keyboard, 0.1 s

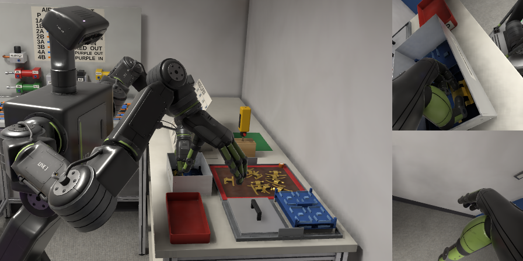R 55 390 867, 0 100 0, 97 0 -24, 96, tips 15 -12 123, 21 106 124, 4 106 125, -13 107 122, -28 104 102. L -33 739 1603, -7 100 5, -16 -6 99, 4, tips 17 -32 107, 18 -59 108, 6 -43 69, -10 -41 61, -21 -40 55. Base. Camera 754, 2 33 94, 100 -5 0

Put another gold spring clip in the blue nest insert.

L> f1 s1 z2 thumb 0 2 0 index 0 -2 0
